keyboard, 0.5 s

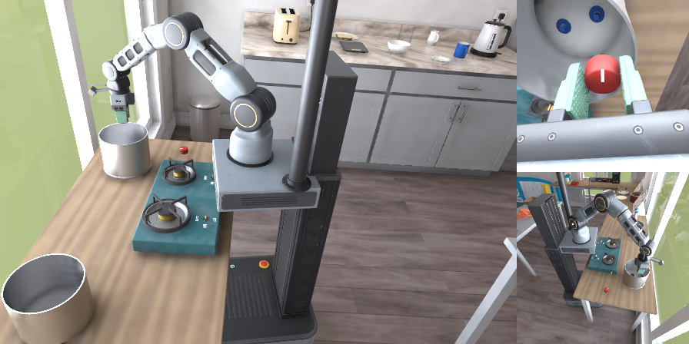R -462 693 1310, 0 100 0, -12 0 99, 35. Base. Camera 892, 4 57 82, 100 -8 0

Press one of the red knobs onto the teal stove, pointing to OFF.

> s1 x11 B -145 -15 12.3
